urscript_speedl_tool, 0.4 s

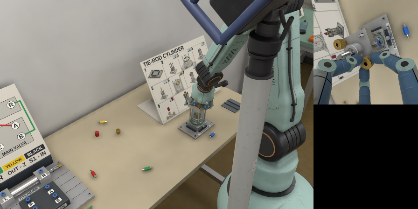R 174 752 994, 0 88 48, -18 47 -86, 15, tips 0 -15 146, 17 8 146, -13 5 145. Base. Camera 916, 0 61 79, 100 0 0

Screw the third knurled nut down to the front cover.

speedl(in_tool([0.001, -0.001, 0.001, 0.01, 0.00, 2.06]), a=5)
rq_move(253)
set_thumb([0.000, 0.000, 0.000])
set_index([0.000, 0.000, 0.000])
set_middle([0.007, 0.003, -0.002])
set_base([0.000, 0.000, 0.000])
